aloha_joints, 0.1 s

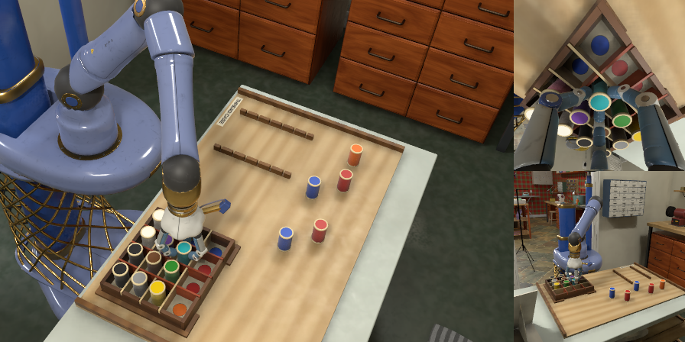R joints -17 36 -55 111 36 53 17, 444 -184 67, -1 -1 -100, 29 -96 0, 29, tips 0 -22 146, 19 11 146, -20 12 146. Torso joints 467. Base. Camera 849 -806 1172, -25 61 -75, 90 43 6
[-0.304, 0.626, -0.966, 1.929, 0.633, 0.931, 0.303, 0.20, 0.000, -0.022, 0.146, 0.019, 0.011, 0.146, -0.020, 0.012, 0.146, 0.467, 0.000, 0.000, 0.000]

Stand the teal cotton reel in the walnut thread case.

[-0.305, 0.626, -0.965, 1.931, 0.635, 0.928, 0.303, 0.22, 0.000, -0.024, 0.146, 0.021, 0.012, 0.146, -0.021, 0.012, 0.146, 0.467, 0.000, 0.000, 0.000]
